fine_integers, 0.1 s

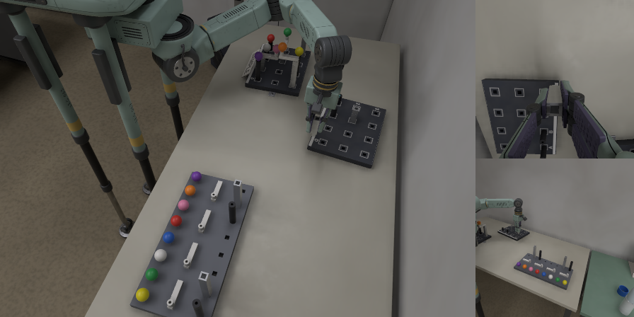R 668 -59 128, 0 0 -100, -100 10 0, 17. Base. Camera 667 -814 876, -19 60 -78, 96 28 -1
66773,-5858,12820,21068,-23246,-11,1695,0,0,0

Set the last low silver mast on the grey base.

68721,-800,11620,21019,-23397,48,17,-2,-13,0
